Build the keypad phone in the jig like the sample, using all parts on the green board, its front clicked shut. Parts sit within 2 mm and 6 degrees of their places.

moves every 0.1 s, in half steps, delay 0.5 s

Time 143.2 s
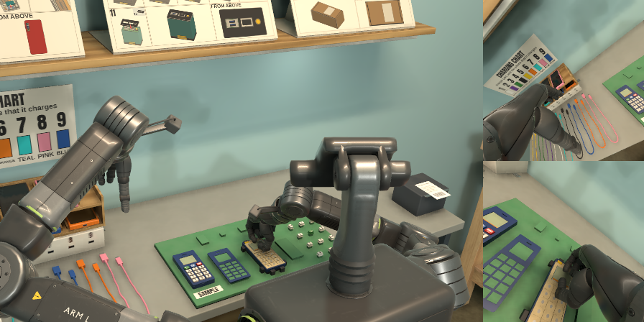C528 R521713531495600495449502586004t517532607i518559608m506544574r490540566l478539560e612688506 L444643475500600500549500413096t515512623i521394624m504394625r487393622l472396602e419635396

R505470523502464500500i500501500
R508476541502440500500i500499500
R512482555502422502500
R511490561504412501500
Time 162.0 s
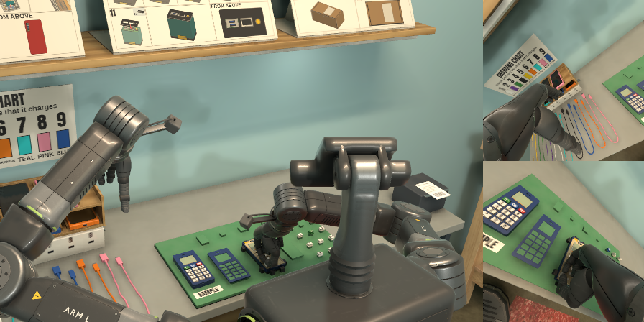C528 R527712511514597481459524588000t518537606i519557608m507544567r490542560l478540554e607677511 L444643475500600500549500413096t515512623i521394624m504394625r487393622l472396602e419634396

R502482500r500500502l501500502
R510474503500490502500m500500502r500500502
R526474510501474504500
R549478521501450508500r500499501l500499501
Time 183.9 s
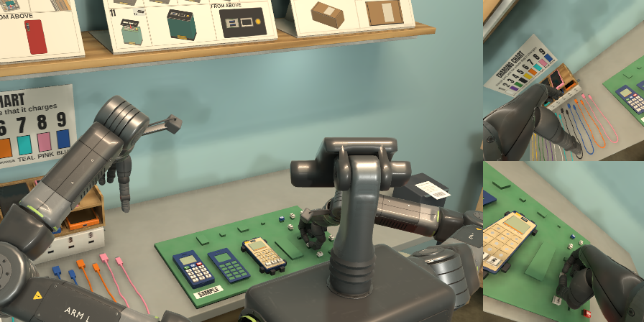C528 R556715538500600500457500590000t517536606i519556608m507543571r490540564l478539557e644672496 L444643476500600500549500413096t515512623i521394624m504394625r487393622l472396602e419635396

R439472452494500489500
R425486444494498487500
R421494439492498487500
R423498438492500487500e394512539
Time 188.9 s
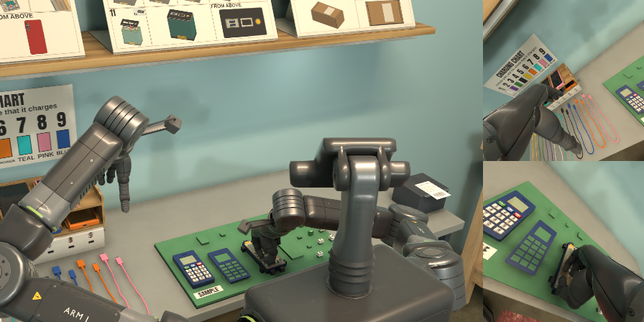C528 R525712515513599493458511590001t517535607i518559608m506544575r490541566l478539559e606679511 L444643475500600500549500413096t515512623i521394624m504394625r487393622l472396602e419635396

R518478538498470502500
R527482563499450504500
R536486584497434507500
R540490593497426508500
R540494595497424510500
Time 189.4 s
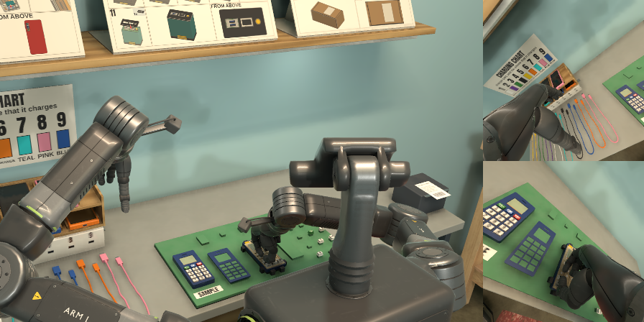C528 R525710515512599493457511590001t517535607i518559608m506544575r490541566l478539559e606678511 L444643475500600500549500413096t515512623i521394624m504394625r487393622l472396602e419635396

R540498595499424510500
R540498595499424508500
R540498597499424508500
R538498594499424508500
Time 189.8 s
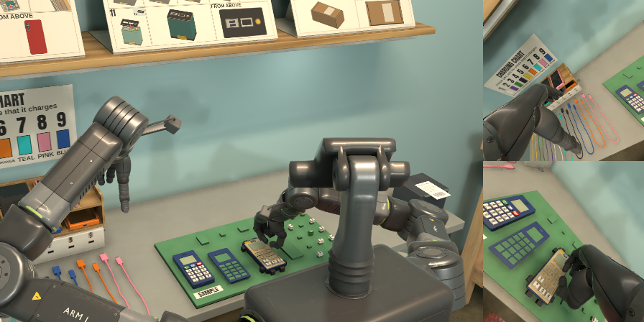C528 R530707527512599496431512572001t517535607i518559608m506544575r490541566l478539559e618674510 L444643475500600500549500413096t515512623i521394624m504394625r487393622l472396602e419635396

R532502580499434508500
R528506569501442506500
R525512561501450504500
R521520550501458504500
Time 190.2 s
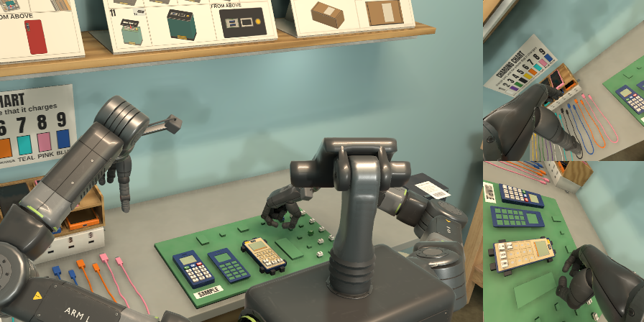C528 R537706546508600499404508527001t517535607i518559608m506544575r490541566l478539559e625673508 L444643476500600500549500413096t515512623i521394624m504394625r487393622l472396602e419635396

R518528540500466502500
R514524524502478500500
hold
R504500499502498498500
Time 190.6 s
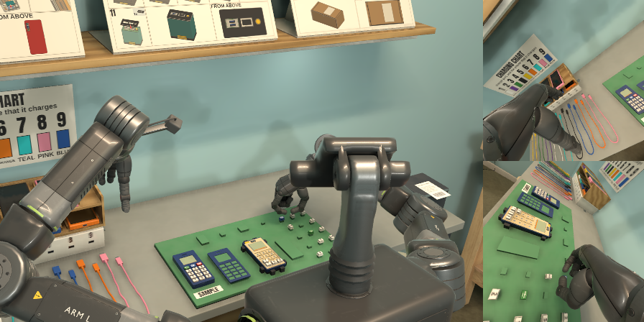C528 R544707563502600500402502480001t517535607i518559608m506544575r490541566l478539559e612672512 L444643476500600500549500413096t515512623i521394624m504394625r487393622l472396602e419635396

hold
R502498498
hold
hold
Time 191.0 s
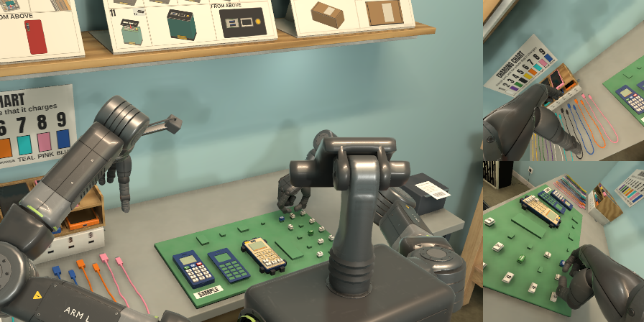C528 R547712572499600499410499457001t517535607i518559608m506544575r490541566l478539559e594666515 L444643476500600500549500413096t515512623i521394624m504394625r487393622l472396602e419635396

hold
hold
hold
R501504494t500498500i499502500
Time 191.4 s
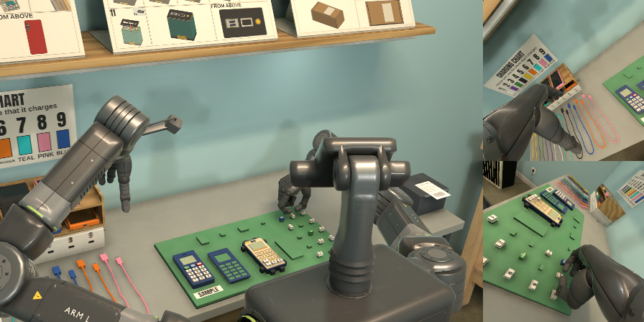C528 R547712572500600500410500456001t517535607i518559608m506544575r490541566l478539559e593666515 L444643475500600500549500413096t515512623i521394624m504394625r487393622l472396602e419635396

R501510492
R503512492i500501500
R501510496
hold
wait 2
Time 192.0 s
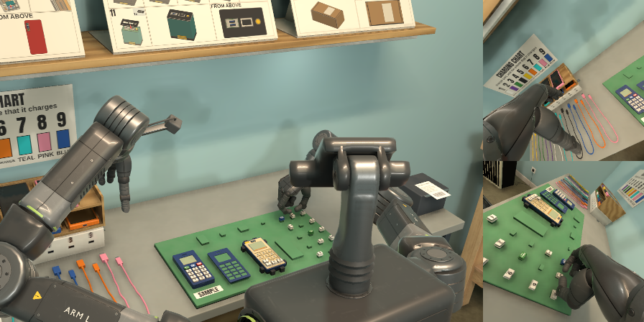C528 R547713572500600500410500456002t517535607i518559608m506544575r490541566l478539559e594666515 L444643476500600500549500413096t515512623i521394624m504394625r487393622l472396602e419635396

Rt500503500i500498500
Rt500503499i500497499m500500498r500500499l500500499
Rm500500497r500500497l500500498
Rt500502499m500500497l501500497
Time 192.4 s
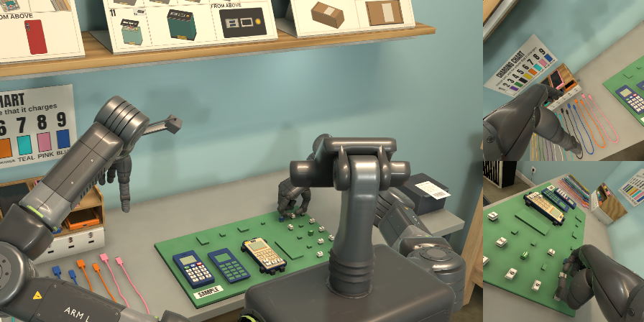C528 R548715572500600500410500456004t517533607i518560608m506544575r490541566l478539559e595668515 L444643475500600500549500413096t515512623i521394624m504394625r487393622l472396602e419635396

Rm500500497r500500497
Rt500500501i500499501m500500502r500500503l500500502
Rt500499500
Rt500501499i500498499m500500501r500500501l500500501
Ri501497499m500500497r500500497l500500498
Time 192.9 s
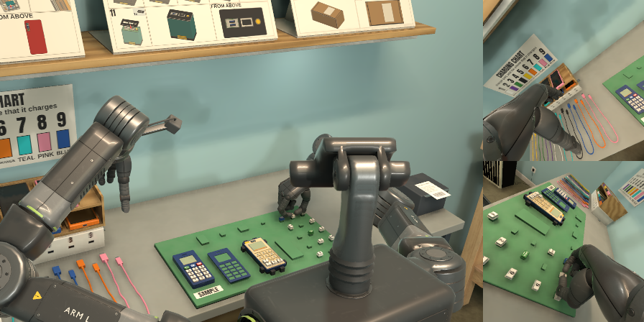C528 R548715572500600500410500456000t517536606i518558607m506544573r490541565l478539558e595668515 L444643476500600500549500413096t515512623i521394624m504394625r487393622l472396602e419635396

hold
Rt501502499m500500497r500500497l501500498
Ri500498499m500500497r499501498l501501498
R502492498r499501498
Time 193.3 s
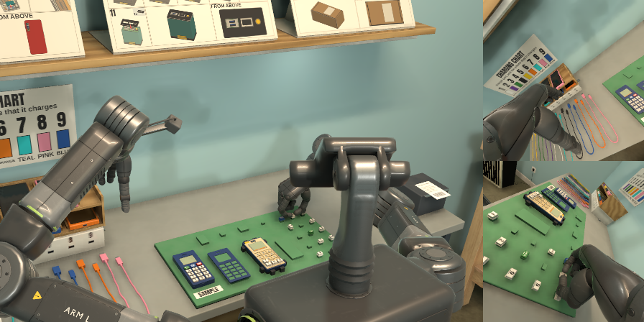C528 R548715572500600500410500456000t517536606i518557608m506543573r490541566l478539559e595668515 L444643476500600500549500413096t515512623i521394624m504394625r487393622l472396602e419635396

R501484496l500501498
R499474490500506500500
R493468477502518498500e560508494
R489466463501528496500
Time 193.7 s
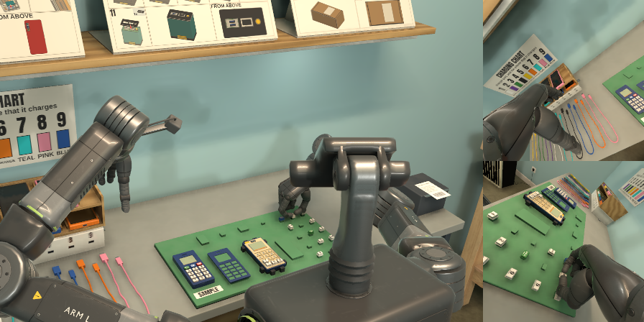C528 R548715572500600500410500456000t517536606i519556608m506544569r491541562l479539556e595668515 L444643476500600500549500413096t515512623i521394624m504394625r487393622l472396602e419635396

R487470449501536496500
R481480440501546496500
R478486432501554494500
R473490423501562492500
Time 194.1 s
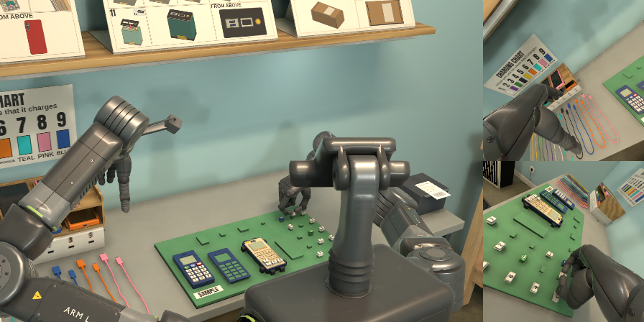C528 R547712571501600500409501459000t518536606i519556608m506544568r490541560l479541554e597668515 L444643476500600500549500413096t515512623i521394624m504394625r487393622l472396602e419635396

R471494411503570492500
R468496404503574492500
R468498400501576490500
R466498400501578490500
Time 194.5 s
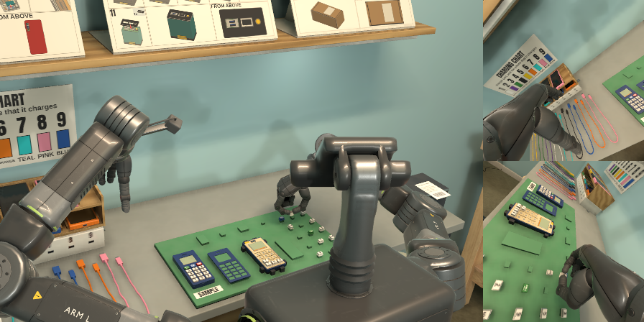C528 R544707561505600501401505486000t518536606i519556608m506544568r490541560l479541554e614671512 L444643476500600500549500413096t515512623i521394624m504394625r487393622l472396602e419635396

R463502398503584490500
R463504396505586489500
R469514409503574490500
R479520434501554492500
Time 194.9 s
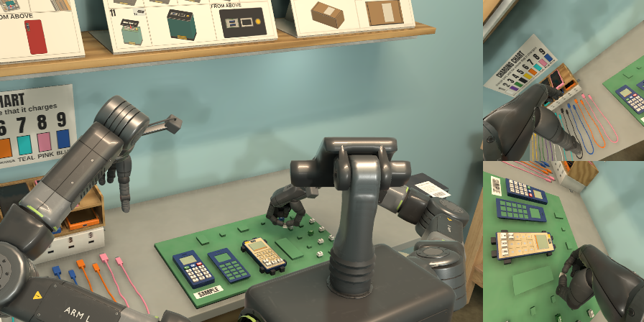C528 R539706543512599499406511533000t518536606i519556608m506544568r490541560l479541554e626671507 L444643475500600500549500413096t515512623i521394624m504394625r487393622l472396602e419635396

R489518465499532496500
R496508484
R501502496500502498500
hold
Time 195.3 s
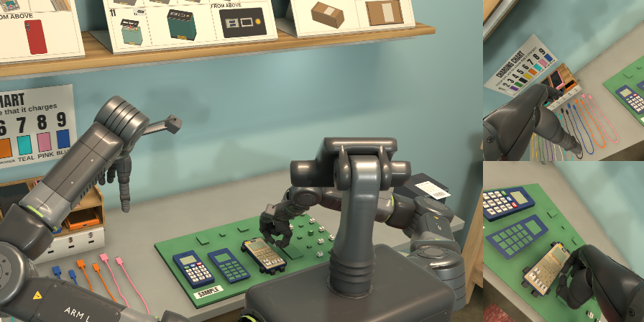C528 R532707523516598493440516579000t518536606i519556608m506544568r490541560l479541554e618673510 L444643476500600500549500413096t515512623i521394624m504394625r487393622l472396602e419635396

hold
hold
R502500500495498507500
R502504500490496512500
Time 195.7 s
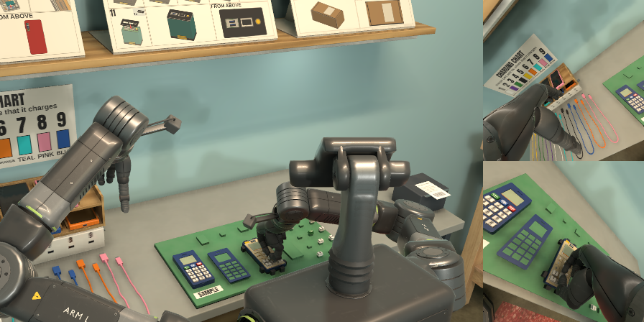C528 R529711516517598490457517589000t518536606i519556608m506544568r490541560l479541554e609676511 L444644476500600500549500413096t515512623i521394624m504394625r487393622l472396602e419635396

R504506499
R502504500
R500502498498500500500
hold
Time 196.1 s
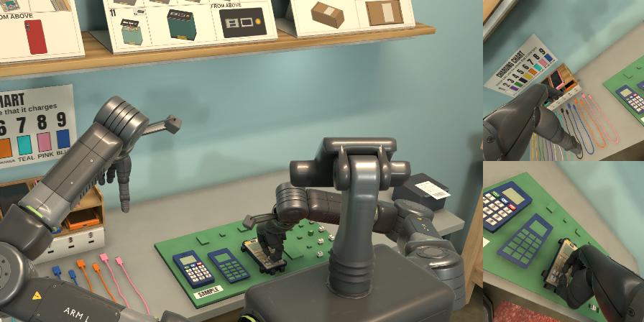C528 R530711516518598490457517589000t518536606i519556608m506544568r490541560l479541554e608676512 L444643475500600500549500413096t515512623i521394624m504394625r487393622l472396602e419635396

R500498498498500502500
R502498498499500504500
R502498498
hold
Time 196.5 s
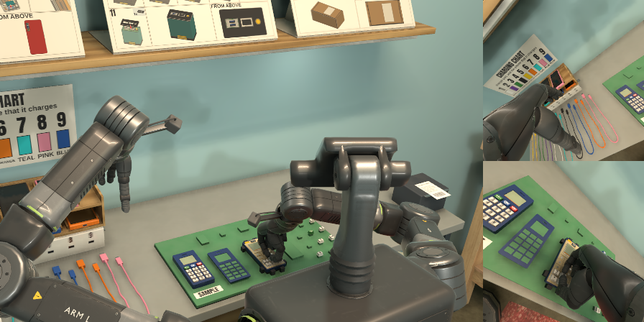C528 R530712516513598485455519587000t518536606i519556608m506544568r490541560l479541554e611677511 L444643476500600500549500413096t515512623i521394624m504394625r487393622l472396602e419635396

hold
Rt499502500
Rt500501500i500499500
Rt500499500i500501500
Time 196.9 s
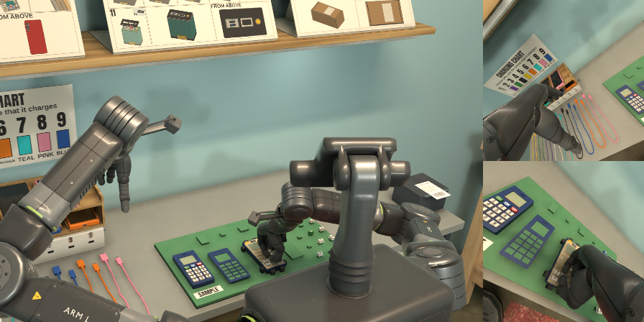C528 R529712516512598484454520587000t518536606i519556608m506544568r490541560l479541554e612677510 L444643476500600500549500413096t515512623i521394624m504394625r487393622l472396602e419635396

R500498502t501498500i500502500
R498498502
R498498502t500499500i500502500m500500503r500500502l500500502
R500496500m500500504
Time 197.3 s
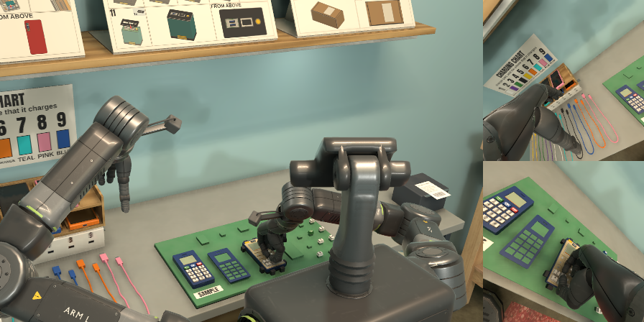C528 R529712516512598484454520587000t517536606i519556608m506544568r490541560l479541554e612677510 L444643476500600500549500413096t515512623i521394624m504394625r487393622l472396602e419635396

R500488500m500500505
R504478501m500500504r500500502l500500502
R516474514502500502500r500500502
R533474532505502503500r500500502l500500502
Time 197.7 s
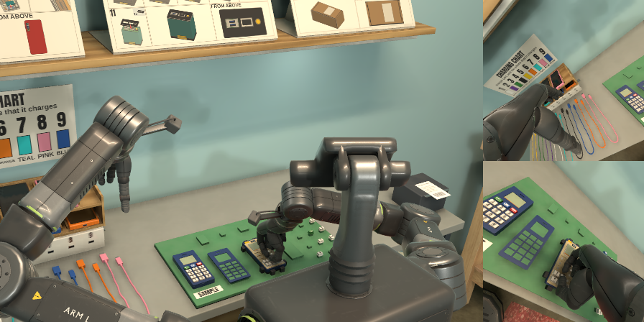C528 R529712516512598484454520587001t518534606i519558608m506544568r490541560l479541554e612677510 L444643476500600500549500413096t515512623i521394624m504394625r487393622l472396602e419635396

R554480553507502505500r500500502
R572486569509502505500
R580492578509502507500r500499501l500499501
R580496580509502507500
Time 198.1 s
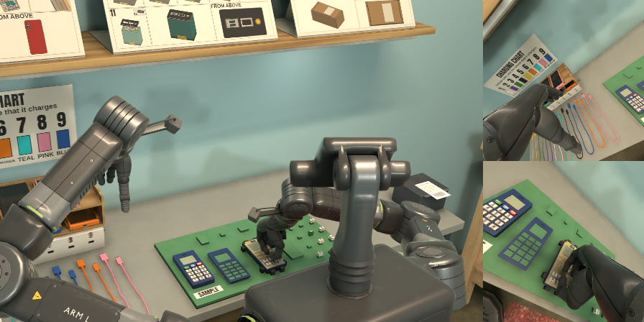C528 R529710517512598484454520587002t518534606i519559608m506543573r490541563l478540557e612677511 L444643476500600500549500413096t515512623i521394624m504394625r487393622l472396602e419635396

R580498580509502507500r500499501
R580500578511502507500l501499501e570476464
R580504578511502507500
R575510574509502507500
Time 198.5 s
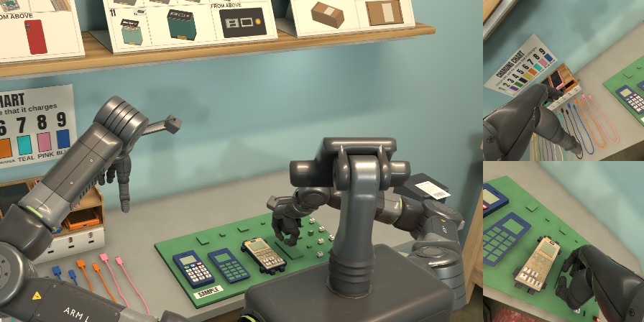C528 R540706529508599489455514588002t518534606i519559608m506543574r490541565l478540558e623674508 L444643475500600500549500413096t515512623i521394624m504394625r487393622l472396602e419635396

R561524558507502505500
R542532540507502503500
R521526519
R507510505502500502500
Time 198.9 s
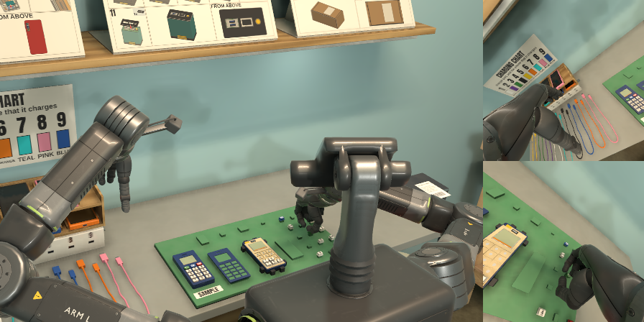C528 R556706546504600495456506589002t518534606i519559608m506543574r490540566l478539559e638670501 L444643476500600500549500413096t515512623i521394624m504394625r487393622l472396602e419635396

hold
hold
hold
hold
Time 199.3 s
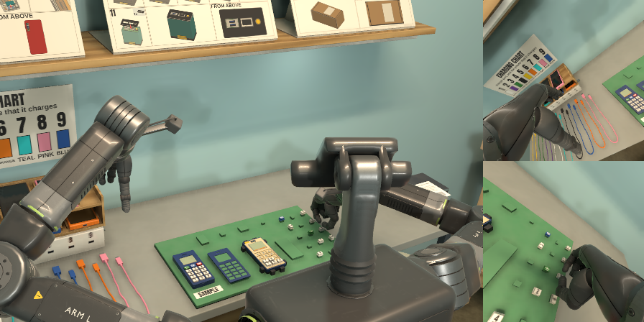C528 R567712557500600499456501590002t518534606i519559608m506543574r490540566l479539560e646668496 L444643476500600500549500413096t515512623i521394624m504394625r487393622l472396602e419635396

hold
hold
R497496496
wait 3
R498504498t500499501i500502500
R495510497
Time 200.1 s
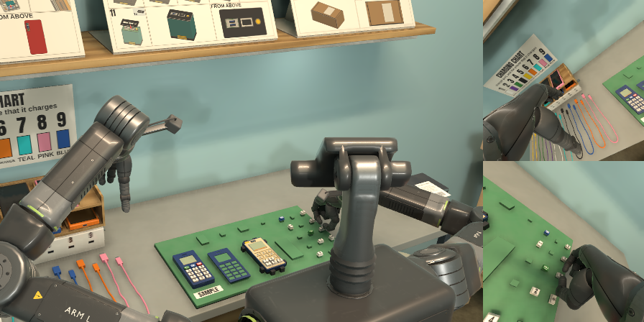C528 R568713557500600500456500590002t518534606i519559608m506543574r490540566l479539560e647668495 L444643476500600500549500413096t515512623i521394624m504394625r487393622l472396602e419635396

R495512497t500499500
R498508498i499500500
R500504498i499500500
hold
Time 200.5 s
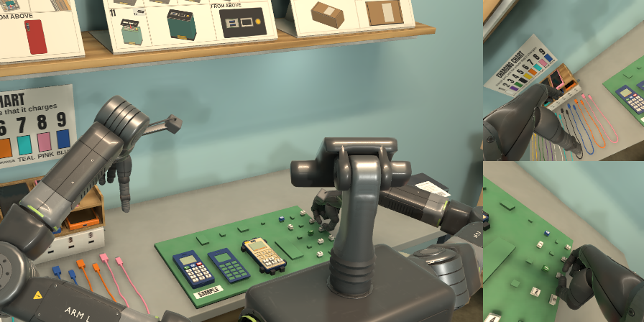C528 R567712557500600500456500590002t518534606i519559608m506543574r490540566l479539560e647668495 L444643476500600500549500413096t515512623i521394624m504394625r487393622l472396602e419635396

hold
hold
Rt500503500i500498500
Rt500502499i500497499m500500499r500500499l500501499
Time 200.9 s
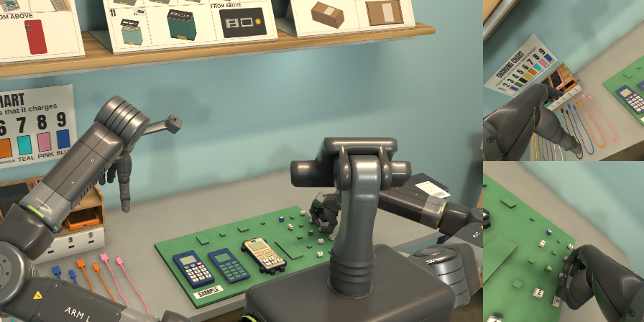C528 R567715557500600500456500590003t518533606i518561608m506543574r490540566l479539560e646669495 L444643476500600500549500413096t515512623i521394624m504394625r487393622l472396602e419635396

Rt500501500i500498500m500500501r501500500l500501500
Rm500500501r500500499
Rt500501500i500498499m500500499r500500498l500500499
Rt500503501i500498500m500501500r499500500l500499500
Rt500501499i500498499m500500499l500500499
Rt500500501i500499501m500500501r500500501l501500501
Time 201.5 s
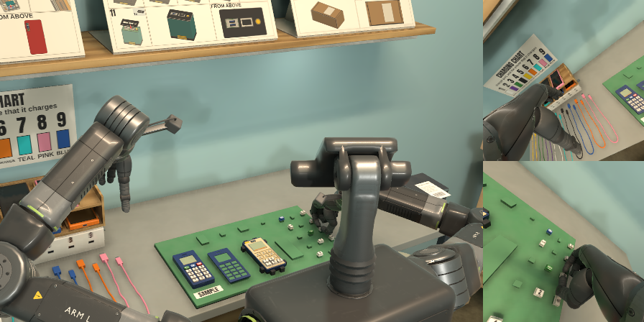C528 R567715557500600500456500590001t518535606i518559608m506543573r490540566l479539559e646669495 L444643476500600500549500413096t515512623i521394624m504394625r487393622l472396602e419635396

Rt500500499i500499499
Rt500501499i500498499m500500498r500501498l501500498
Rt500502499m500500497r500500497
Rm500500497
Rm500500497r500500497l500500498
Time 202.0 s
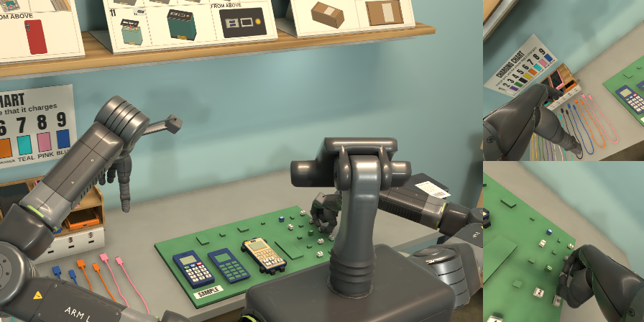C528 R567715557500600500456500590000t518537606i518557608m507544573r490540566l478539559e646669495 L444643476500600500549500413096t515512623i521394624m504394625r487393622l472396602e419635396

Rm500500497l500500498
R500492498i500498499r500501498
R500484498m500500498r500501498l500501498
R493472491500500498500
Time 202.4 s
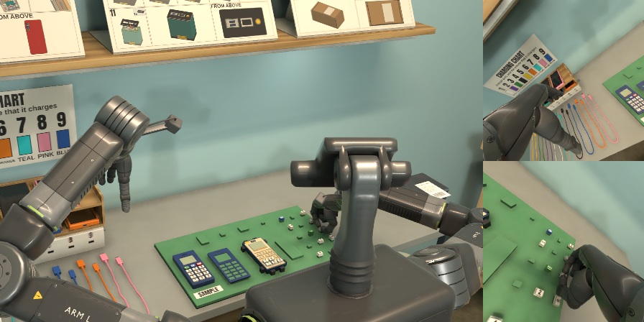C528 R567715557500600500456500590000t518536606i519557607m507543571r490540564l479539557e646669495 L444643476500600500549500413096t515512623i521394624m504394625r487393622l472396602e419635396

R480460475499500496500
R461458455497500494500
R445466437495500493500
R435480424495500491500
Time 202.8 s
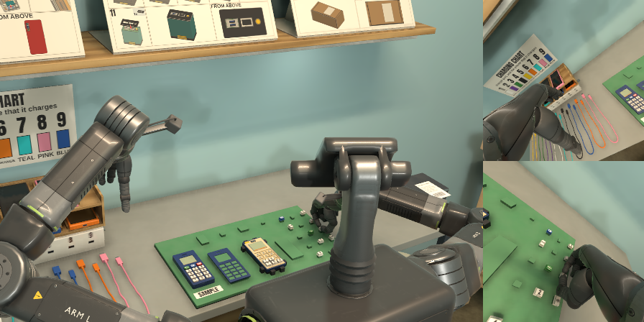C528 R567714557500600500456500590000t518536606i519557607m507543568r490541561l479540555e646669495 L444643476500600500549500413096t515512623i521394624m504394625r487393622l472396602e419635396

R432490421494500489500e446512534
R432496419494500489500e435508538
R432498423494500489500
R432502421492498489500
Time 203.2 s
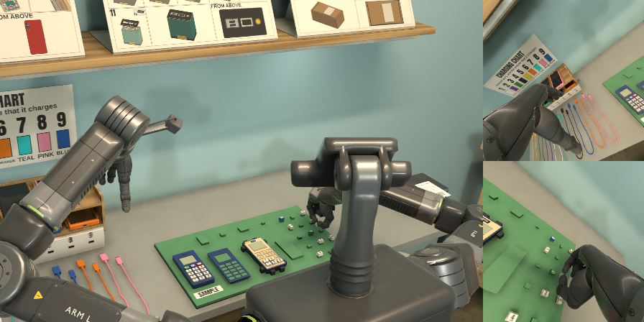C528 R562708551503600498456502590000t518536606i519556607m507543567r490541560l478541554e644669497 L444643476500600500549500413096t515512623i521394624m504394625r487393622l472396602e419635396

R432504421493498491500
R442514430495500491500
R456522448497500492500
R473522467
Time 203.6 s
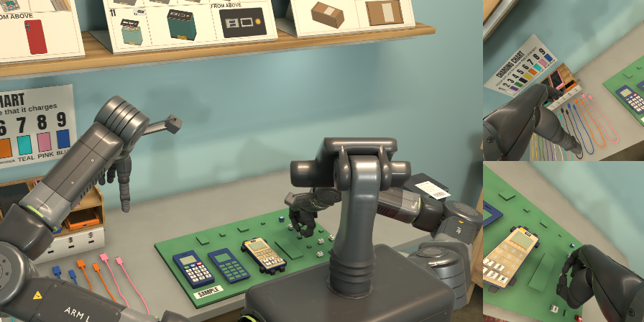C528 R548706535510599495457509590000t518536606i519556607m507543567r490541560l478541554e633671504 L444644476500600500549500413096t515512623i521394624m504394625r487393622l472396602e419635396

R490512485498500498500
R499504496498500500500
hold
R502498500
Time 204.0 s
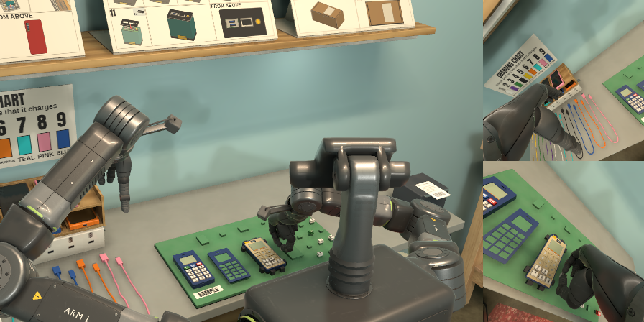C528 R535708521516598491457515589000t518536606i519556607m507543567r490541560l478541554e617675510 L444643476500600500549500413096t515512623i521394624m504394625r487393622l472396602e419635397

hold
hold
hold
hold
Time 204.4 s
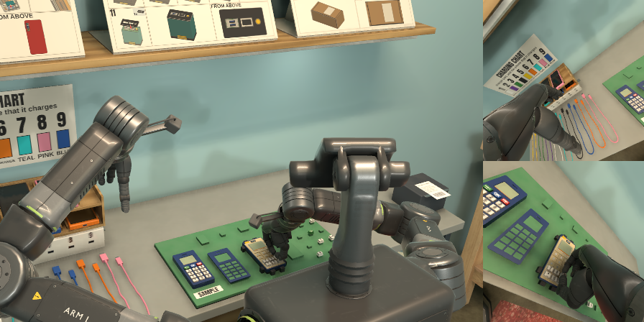C528 R533711518518598490457517589000t518536606i519556607m507543567r490541560l478541554e612677511 L444643475500600500549500413096t515512623i521394624m504394625r487393622l472396602e419635396

R502498500
hold
hold
R502498500
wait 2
R502502500490502503500
R502506500483504506500
R502506500484502504500
R502504498
R500500498
hold
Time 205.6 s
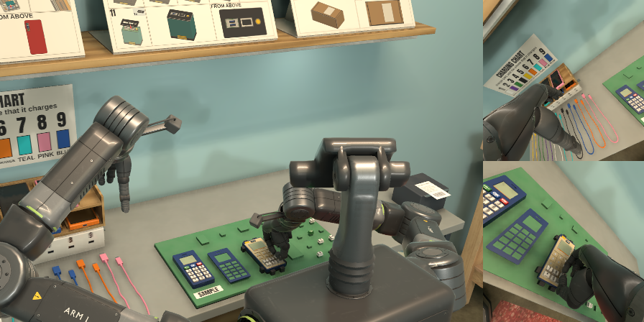C528 R533711518517598490457517589000t518536606i519556607m507543567r490541560l478541554e612677511 L444643476500600500549500413096t515512623i521394624m504394625r487393622l472396602e419635396

R498498498500500502500
R500498498499502504500
hold
Ri500498500
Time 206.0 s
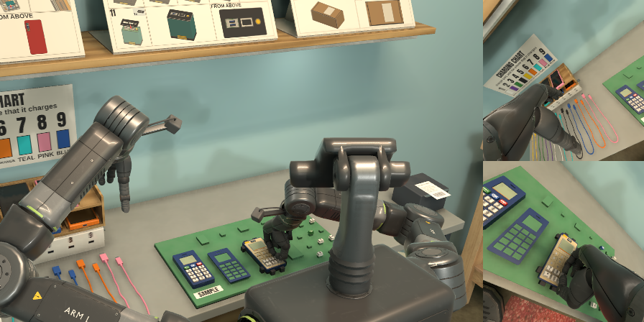C528 R533712518515597481458524588000t518536606i519556607m507543567r490541560l478541554e614678510 L444643476500600500549500413096t515512623i521394624m504394625r487393622l472396602e419635396

Rt500500501i500501501m499500506r500500503l501498504
Rr500499506l501498506
Rm500500506l501499505
hold
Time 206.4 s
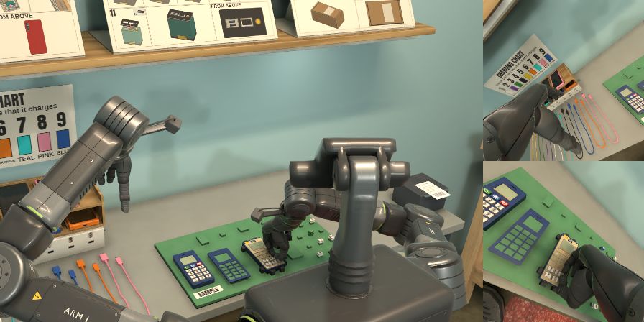C528 R533712518514597480458524588000t518537606i519556607m507543567r490541560l478541554e614678510 L444643475500600500549500413096t515512623i521394624m504394625r487393622l472396602e419635396

hold
hold
hold
hold
